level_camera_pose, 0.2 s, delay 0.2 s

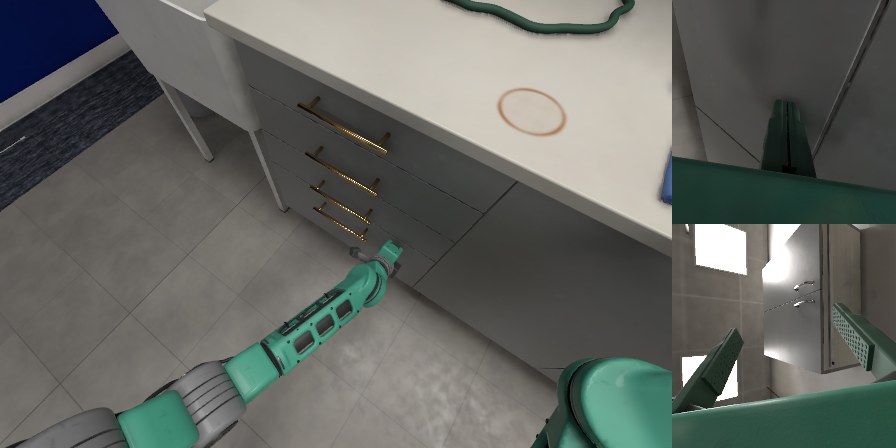R 421 128 -25, 69 -73 4, 61 61 51, 104. L 177 813 319, 46 61 64, 42 -79 45, 0. Base. Head 26 64. Camera 1018, 0 90 43, 100 0 0
R605532244569427504561561551104 L544703330546561564542421545000 B500500500 E500500

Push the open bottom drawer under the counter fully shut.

R606532244568427504561560551104 L545703330547561564542421544000
